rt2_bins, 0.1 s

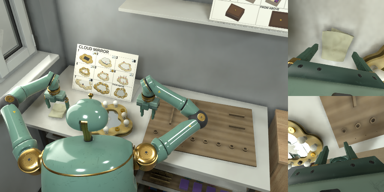R 454 -276 142, 0 0 -100, -41 -91 0, 50. L 654 244 38, 0 0 -100, -25 -97 0, 110. Base. Camera -585 -162 1163, 76 -7 -65, -7 -100 2

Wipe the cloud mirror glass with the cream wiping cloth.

0 128 128 128 128 128 128 140 128 128 124 128 128 128 0 128 128 128
